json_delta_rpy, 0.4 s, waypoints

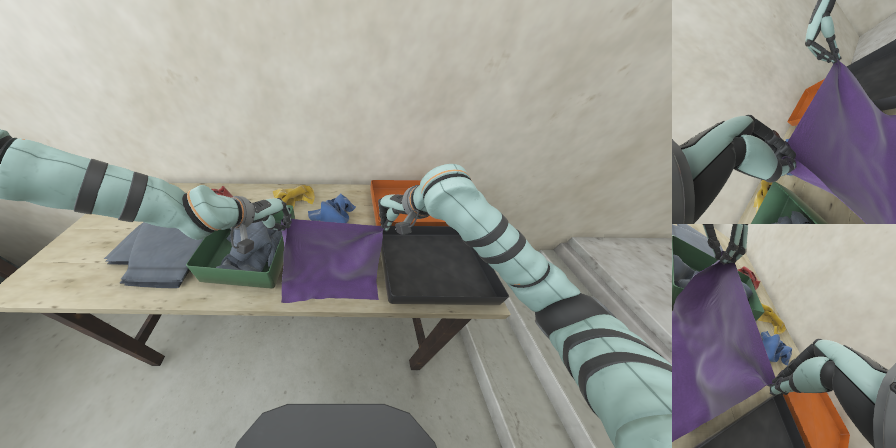R 509 -121 1040, 7 3 -100, 88 47 8, 0, tips 12 34 106, 15 41 105, 4 38 106. L 506 127 1041, 24 -19 -95, -75 58 -30, 0, tips 11 -35 103, 17 -45 105, 3 -47 105. Base. Head 0 40. Camera 116 0 1429, 71 0 -70, 0 -100 0

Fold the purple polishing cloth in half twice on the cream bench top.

{"right": {"position": {"x": 33.3, "y": 0.4, "z": -24.8}, "rotation": {"roll": 0.0, "pitch": -0.3, "yaw": -0.1}, "thumb": {"thumb_x": 2.2, "thumb_y": 16.8, "thumb_z": -4.9}, "index": {"index_x": 1.5, "index_y": -11.2, "index_z": -3.7}, "middle": {"middle_x": -0.2, "middle_y": -3.9, "middle_z": -2.2}}, "left": {"position": {"x": 34.3, "y": 0.9, "z": -25.9}, "rotation": {"roll": 0.0, "pitch": -0.4, "yaw": 0.0}, "thumb": {"thumb_x": 2.3, "thumb_y": -7.9, "thumb_z": -3.0}, "index": {"index_x": -0.2, "index_y": 5.6, "index_z": -2.1}, "middle": {"middle_x": 0.8, "middle_y": 4.3, "middle_z": -1.6}}, "base": {"forward": -0.1, "left": 0.0, "turn_left": 0.0}}
